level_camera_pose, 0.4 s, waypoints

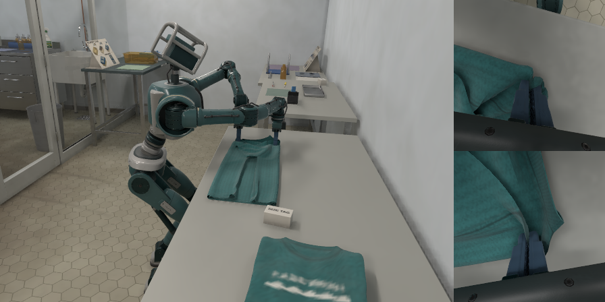R 273 647 1760, -1 100 -5, 14 5 99, 3. L 81 645 1795, -1 100 -5, 14 5 99, 4. Base. Camera 1468, 1 37 93, 100 -3 0
R568662690499600495514505599003 L520661699499600495514505599004 B500500500

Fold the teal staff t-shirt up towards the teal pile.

R568654689499600496514504599000 L520653698499600496514504599000
